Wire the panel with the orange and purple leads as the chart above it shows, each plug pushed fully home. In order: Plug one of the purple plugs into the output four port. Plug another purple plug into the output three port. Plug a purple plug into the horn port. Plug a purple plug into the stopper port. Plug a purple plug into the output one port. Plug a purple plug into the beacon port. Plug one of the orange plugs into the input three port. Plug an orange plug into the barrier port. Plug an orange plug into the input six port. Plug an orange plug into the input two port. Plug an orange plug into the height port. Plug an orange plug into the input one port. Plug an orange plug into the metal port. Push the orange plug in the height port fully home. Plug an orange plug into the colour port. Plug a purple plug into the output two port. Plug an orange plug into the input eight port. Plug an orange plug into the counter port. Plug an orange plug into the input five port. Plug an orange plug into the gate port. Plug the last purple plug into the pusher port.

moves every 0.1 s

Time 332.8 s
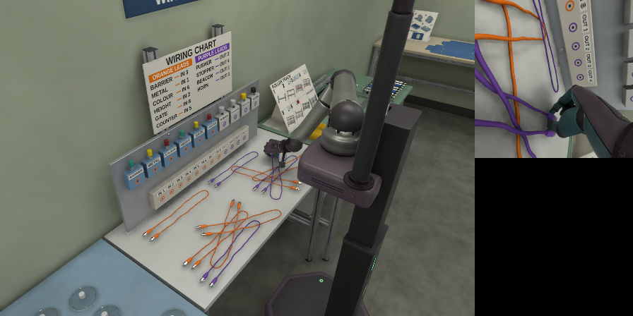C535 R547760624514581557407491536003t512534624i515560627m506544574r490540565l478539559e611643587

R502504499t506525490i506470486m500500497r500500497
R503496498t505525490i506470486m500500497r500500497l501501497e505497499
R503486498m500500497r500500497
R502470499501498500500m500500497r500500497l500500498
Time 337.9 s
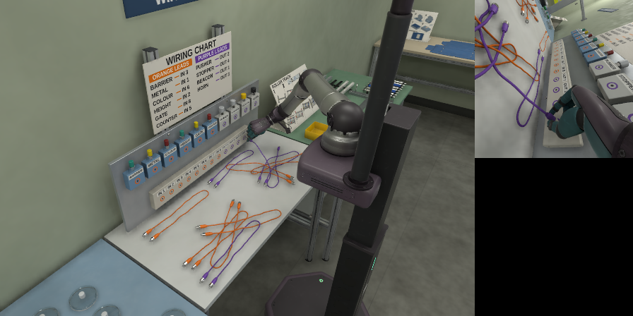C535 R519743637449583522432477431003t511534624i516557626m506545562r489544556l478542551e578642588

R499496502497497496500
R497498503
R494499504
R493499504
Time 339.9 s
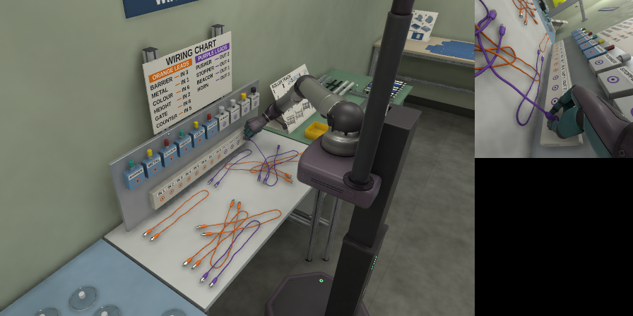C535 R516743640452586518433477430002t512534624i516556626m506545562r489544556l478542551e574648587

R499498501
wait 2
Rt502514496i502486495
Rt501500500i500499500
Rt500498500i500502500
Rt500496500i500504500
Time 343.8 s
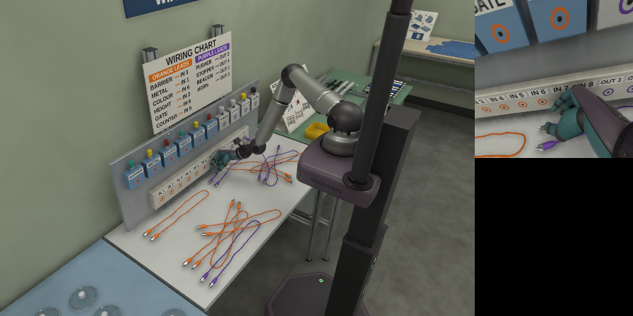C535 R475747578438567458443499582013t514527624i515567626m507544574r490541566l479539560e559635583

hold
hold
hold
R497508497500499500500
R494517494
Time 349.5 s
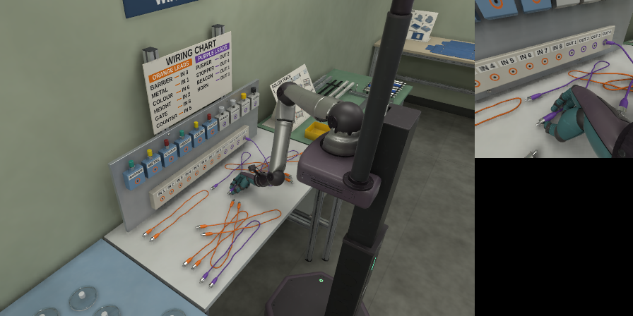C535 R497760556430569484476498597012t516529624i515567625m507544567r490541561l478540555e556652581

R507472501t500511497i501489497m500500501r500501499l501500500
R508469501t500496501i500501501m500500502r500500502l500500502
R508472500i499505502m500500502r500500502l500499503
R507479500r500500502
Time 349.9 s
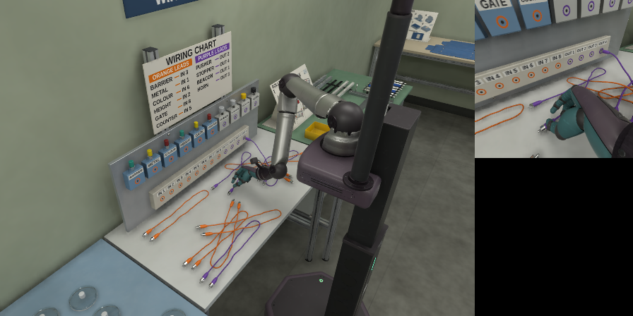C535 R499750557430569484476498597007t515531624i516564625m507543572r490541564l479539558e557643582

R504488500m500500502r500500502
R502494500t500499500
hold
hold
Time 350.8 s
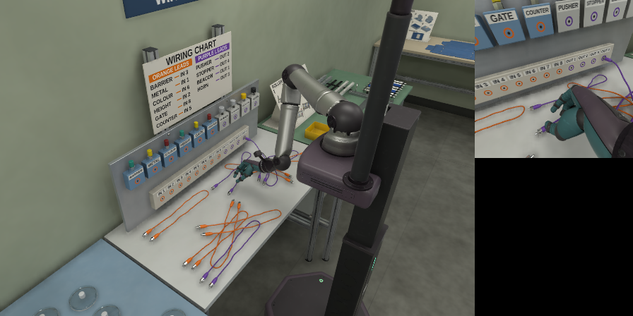C535 R502744559433571477465498594010t515529625i515565626m507543574r490541566l479539559e561633584

R532472533503465495500e531437498
R538474536504461494500e521440492
R540479539505458493500e504451487
R541484540506457493500e495468488
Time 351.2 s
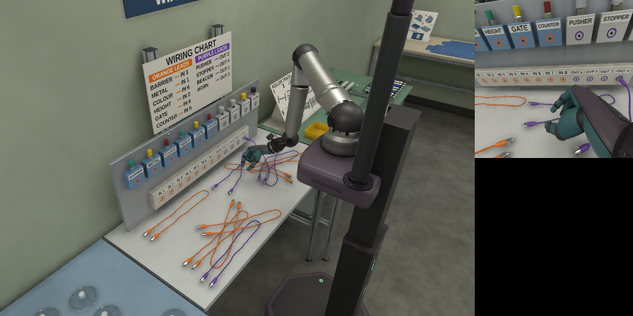C535 R514736571452575455429497571010t515529625i515565626m507543574r490541566l479539559e569613582

R537495538506459494500e488490493
R535506534506462495500e488510500
R527518526504469497500
R520526518503477498500
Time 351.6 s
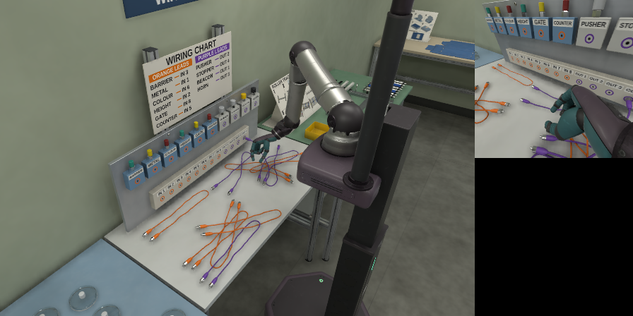C535 R526737583479581445405498533010t515529625i515565626m507543574r490541566l479539559e565613581

R512530510501486499500
R506529504501492500500
R502521501
hold
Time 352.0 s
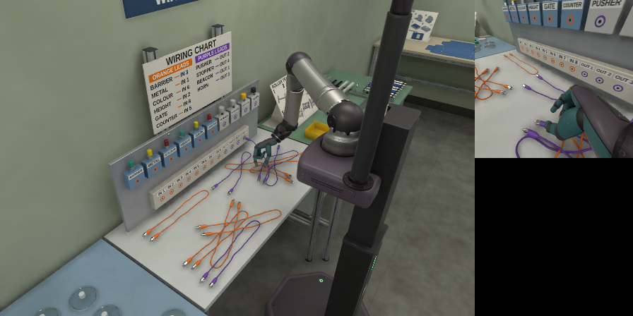C535 R529746585487582444402498520010t515529625i515565626m507543574r490541566l479539559e563624583

hold
hold
hold
R499509494
R498519490
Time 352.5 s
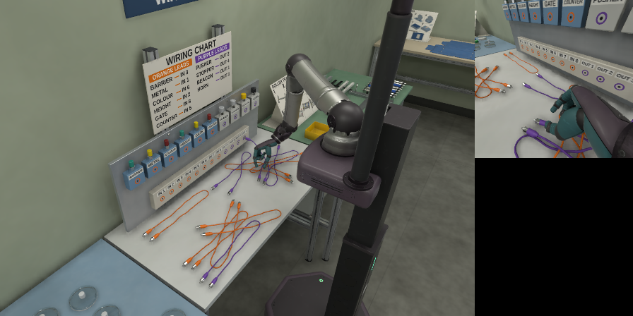C535 R529748585487582444402498520010t515529625i515565626m507543574r490541566l479539559e563625583

R497528486500501500500
R496531487
R497530489
R500526493e504525503
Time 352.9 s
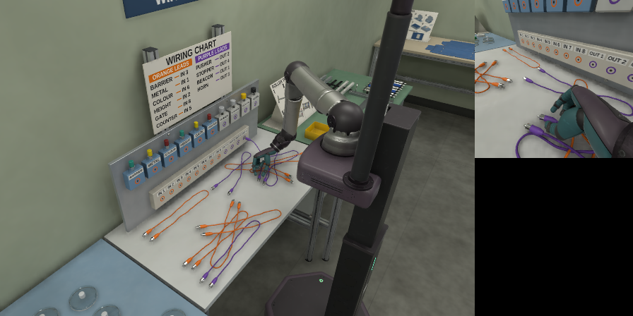C535 R528758581487582444402498520010t515529625i515565626m507543574r490541566l479539559e562634584

R501517497
hold
Rt496499500
Rt495499500m500501501
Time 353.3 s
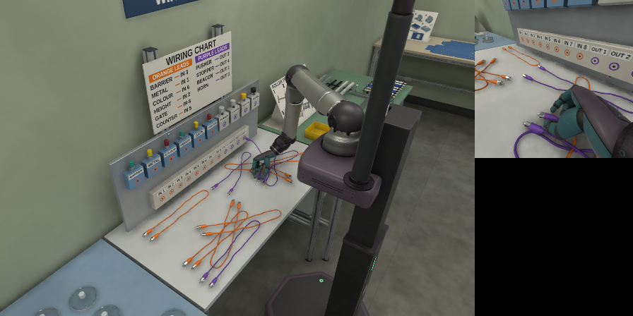C535 R528760581486582444402497520009t519530624i516564625m507543574r490541566l479539559e564636585

Ri498500500
Rt494499500
Rt496504500i499496500
hold
Ri500495500
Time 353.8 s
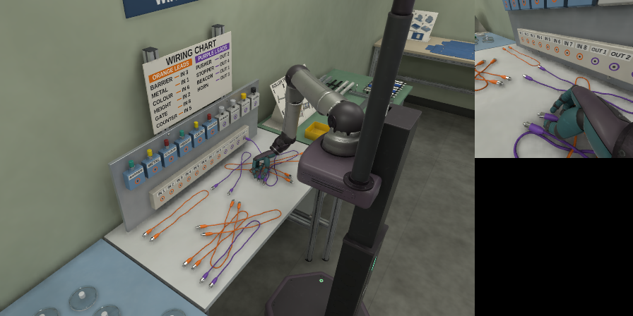C535 R528760581486582444402497520008t519530625i516563626m507544575r490541566l479539559e564636585

Rt497506500i500494500
Ri500493500
Rt496506499i500493499
Rt496502499
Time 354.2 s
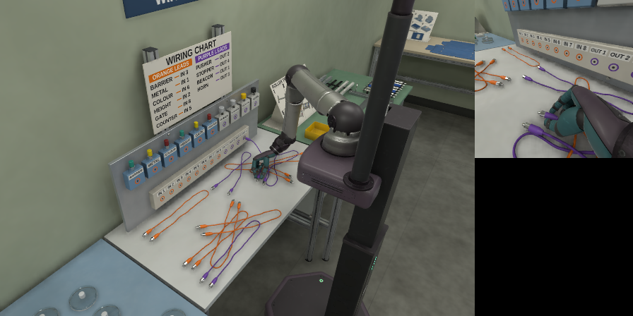C535 R527760581485582444402496521004t519533625i516560627m507544575r490541566l479539559e564636585

Rt497511496i501487495m500500498r500500499l500501499
R504506496t499520492i503478491m500500497r500500497l501501498
R504497496t500527489i505471487m500500497l501501497
R504484496500501498500m500500497r500500497
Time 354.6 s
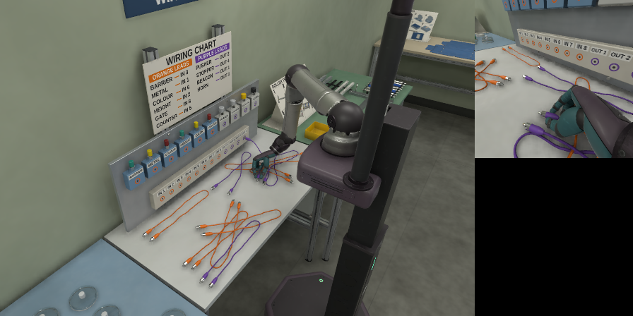C535 R528760581486582444402497521001t517536624i516559626m507544572r490541563l479540557e564636585

R503467501500505498500m500500497r500500497l501500498
R500455507500511498500t501522491i505476490m500500497l500500498
R500457514499522498500t500515495i503484494m500500497r500500497l500500498
R501465519498532498500t499512496i502487495m500500497l500500498
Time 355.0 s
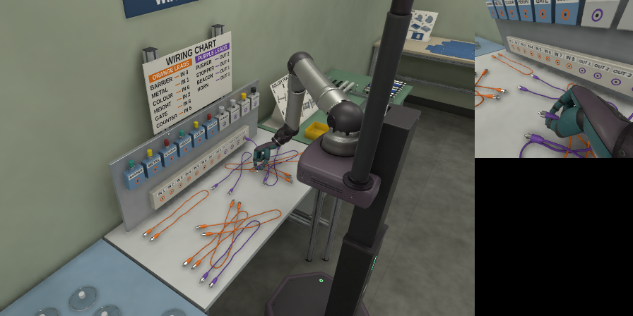C535 R527747584479582447407499537001t517535624i516559626m507544568r490540560l479540554e565623584

R501475521498539498500m500500497r500501497l500501498
R501481522498541498500m500500497l500501498
R501485522497542498500m500500497r500501497l500501498
R501487522497542498500t502515495i503484495m500500497r500501498
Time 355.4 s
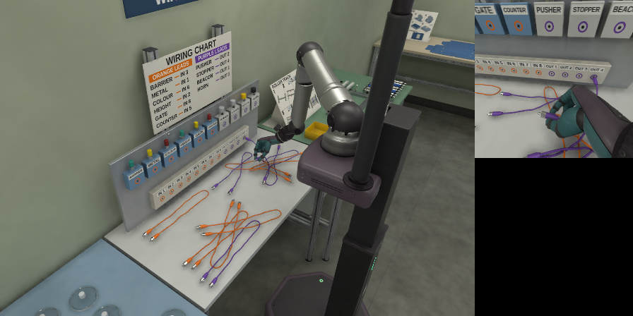C535 R527740592457581460435503576002t516535624i516559626m507544564r490541557l478541552e573613583

R501489522497542499500t502518494i503482494m500501498l500501499
R500491523497542499500t502520492i504479492r500501499l500501499
R500493522497542499500t502523491i504477490
R500494523497543499500t503525490i504475489
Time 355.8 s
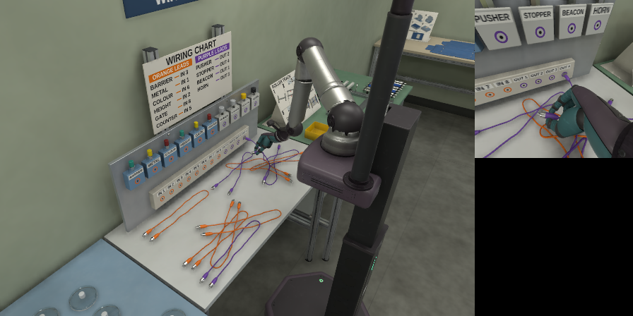C535 R526737601444581482479508597002t516535624i516559626m507545563r490542556l478542551e572609581

R499496522497543500500t503526489i503473487
R498497522497543500500i505474488
R496499524498542501500
R493501527498541501500
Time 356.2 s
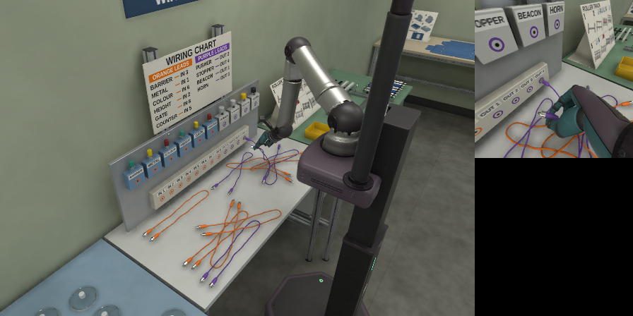C535 R525736610441580508528512595002t516535624i516558626m507545563r490542556l478542551e560607577

R489505528499536501500
R484509527499529501500
R479512524499519501500
R476513522500511500500
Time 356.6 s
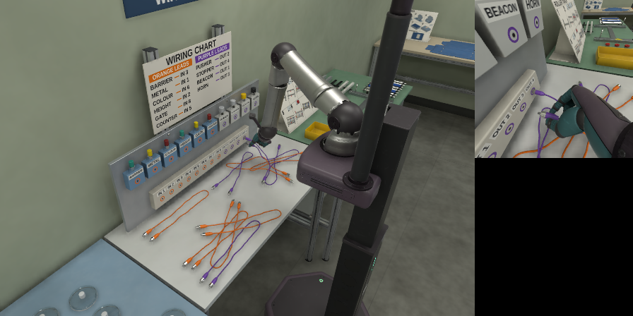C535 R520740620445580525557514581002t516535624i516558626m507545563r490542556l478542551e547610571

R477513518500505500500
R482512514
R488508509t504523491i504477490r499501500
R493503505t502515495i502485495
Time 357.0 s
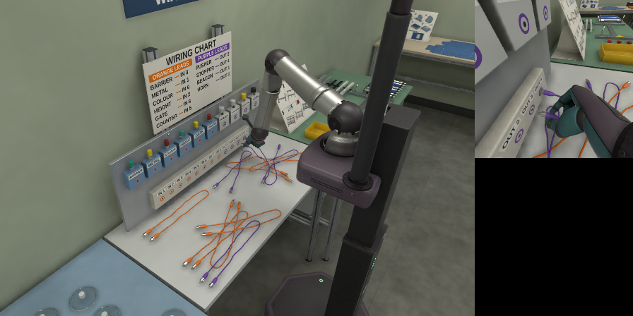C535 R513744625446580526559514580002t517535624i516558626m507545563r490543556l478542551e541616569

Rt502513496i502488496
R499499501
hold
hold
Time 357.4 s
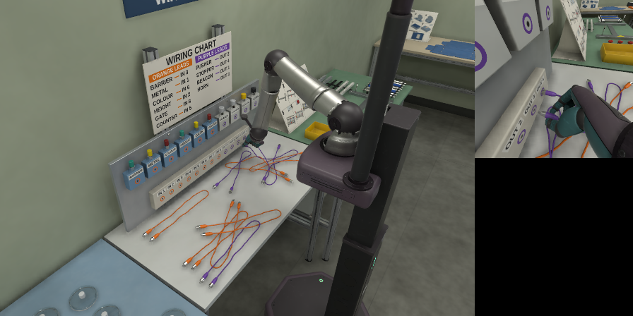C535 R513744625446580526559514580002t517535624i516559626m507545563r489543556l478542551e540616569

hold
hold
hold
hold
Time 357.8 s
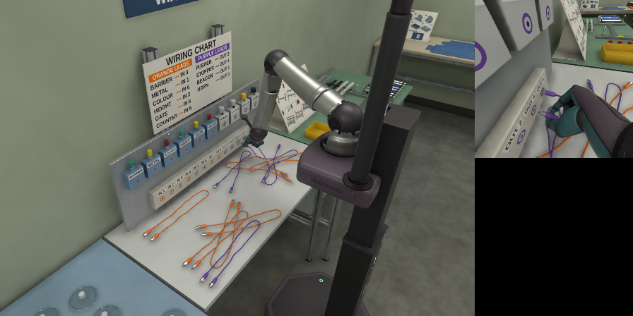C535 R513744625446580526559514580002t517535624i516559626m507545563r489543556l478542551e540616569

hold
hold
R500499502503499503500
R498498504504498506500
R497499505504498506500
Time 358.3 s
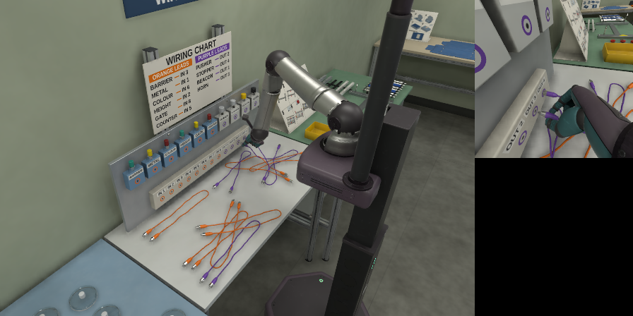C535 R512744626442577528557514581002t517535624i516559626m507545563r489543556l478542551e542617570

R496498505
R496499504
R496499503
hold
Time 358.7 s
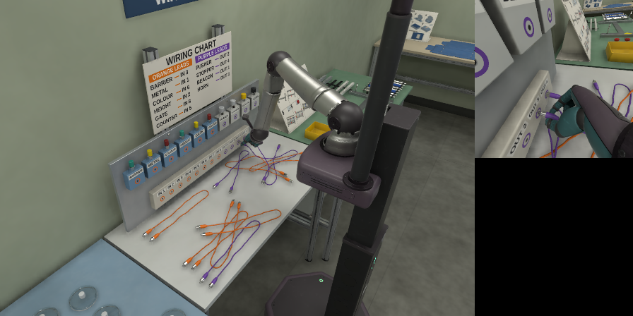C535 R511744627441575528557514581002t517535624i516559626m507545563r489543556l478542551e543618572

R498499501
Rt503516495i503485495
Rt503518493i503482493
Rt504521492i504479492
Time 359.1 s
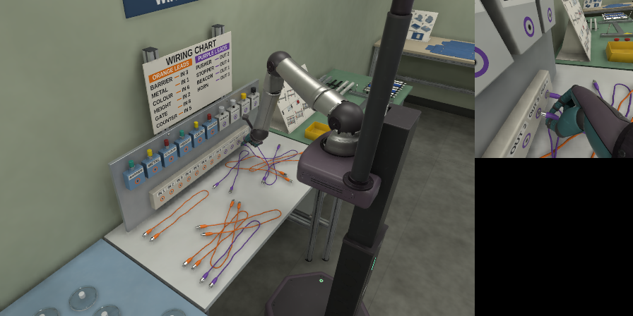C535 R511744628441575528557514581002t516535624i516559626m507545563r489543556l478542551e543618572

Rt504523491i504477491
Rt504525490i504475489
Rt504526489i503473488
Ri505474488
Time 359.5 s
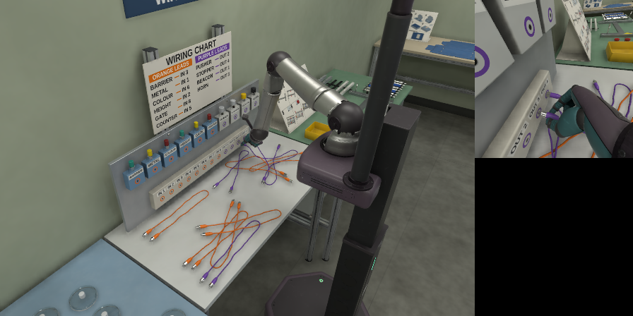C535 R510744627441575528557514581001t516536624i516559626m507545563r489543556l478542551e543618572

hold
R500499500
R503499497
R505499495
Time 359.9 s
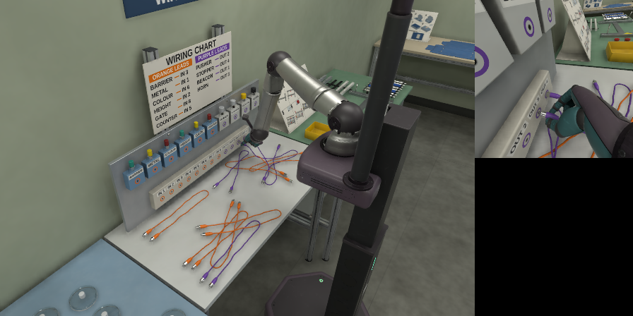C535 R511744627441575528556514581002t517536624i516559626m507545563r489543556l478542551e543618572

R506499495
Rt503520493i503481493
Rt502513496i502488496r500500499
R501499499
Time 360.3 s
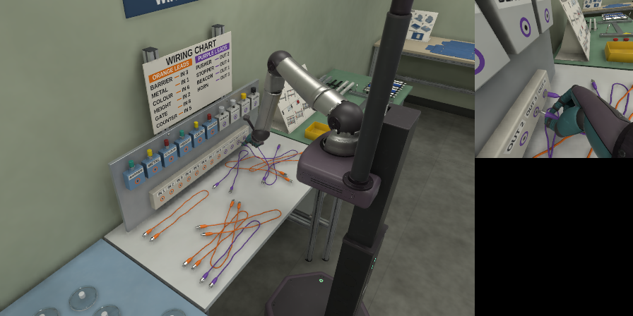C535 R512744626441575528557514581002t519535625i516559626m507545563r490543556l478542551e544618572

Rt500513496
hold
hold
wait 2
R502500500
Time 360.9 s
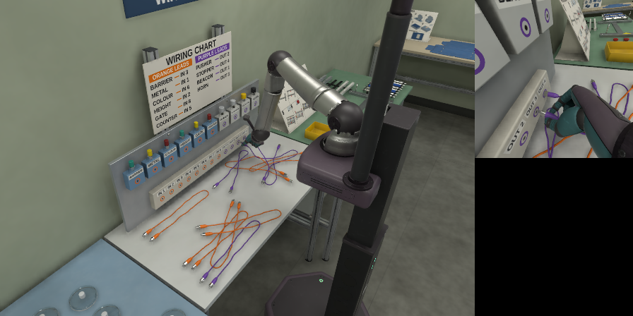C535 R512743626441575528557514581002t519535625i516559626m507545563r490543555l478542551e544618572

hold
hold
hold
hold
hold
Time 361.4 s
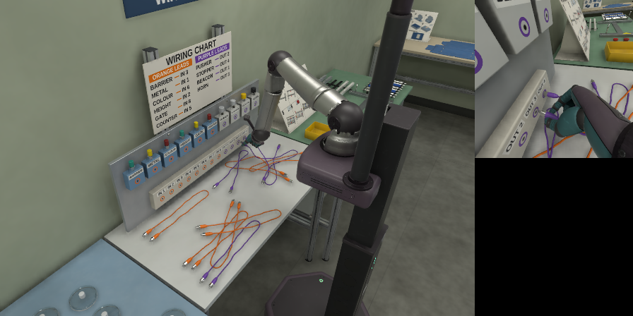C535 R512744626441575528557514581002t519535625i516559626m507545563r490543555l478542551e544618572

R502498497
R503497496
R501497497
R498499500
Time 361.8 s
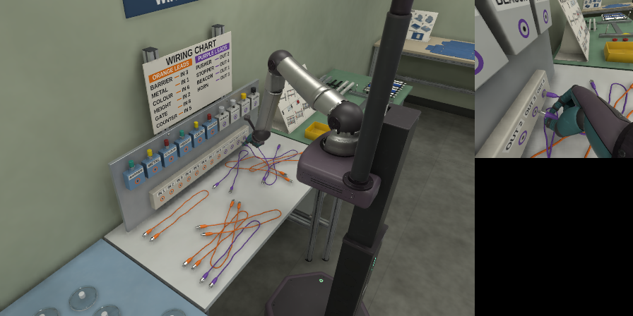C535 R512743626441575528557514581002t519535625i516559626m507545563r490543555l478542551e544617572

R496500502
R496500502
R497499502
R498499501
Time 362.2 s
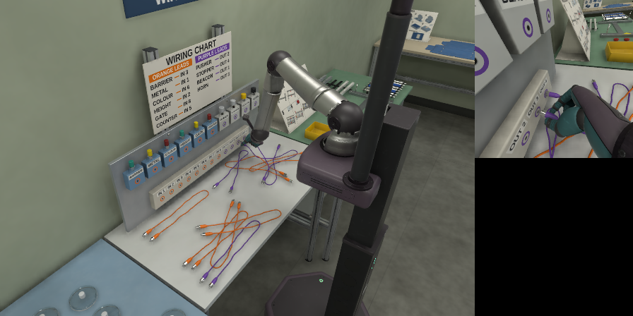C535 R511743626441575528557514581002t518535625i516559626m507545563r490543555l478542551e543618572

hold
hold
hold
hold
R505499496
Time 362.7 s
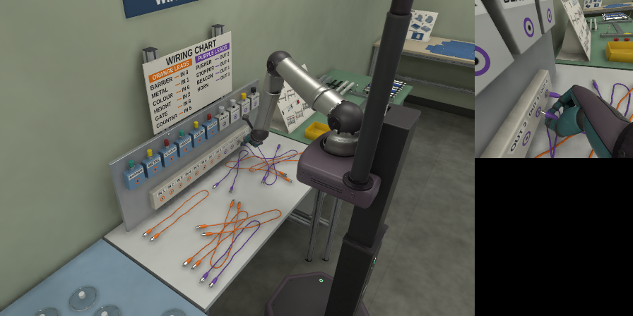C535 R511743627441575528557514581002t518535625i516559626m507545563r490543555l478542551e543618572

R509499493
R509498493
Rt499514495
R502499498
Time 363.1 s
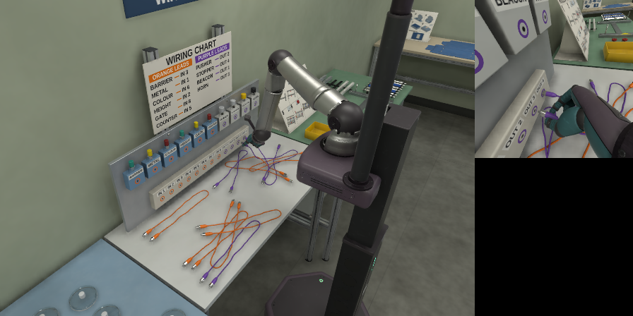C535 R513743625441575528556514581002t518535625i516559626m507545563r490543555l478542551e544617572

hold
hold
hold
R500505503
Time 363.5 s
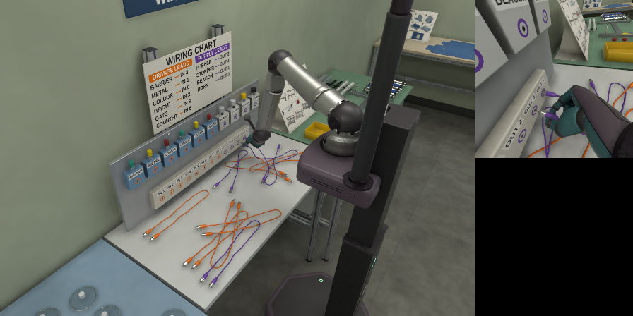C535 R513743625441575528557514581002t517536624i516560626m507545563r490543555l478542551e544617572

R498510506
R499510506
hold
R501501500
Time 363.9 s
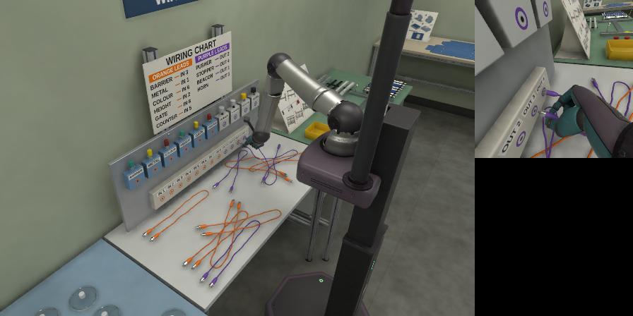C535 R512746627441575528557514581002t517536624i516560626m507545563r490543555l478542551e544620573

hold
hold
R499499499
R498498500
R497498501
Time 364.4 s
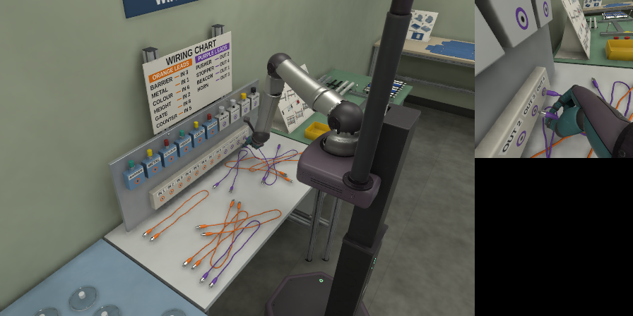C535 R512746626441575528557514581002t517536624i516560626m507545563r490543555l478542551e544620573

R497498503
R497499503
R497499503
R497498502
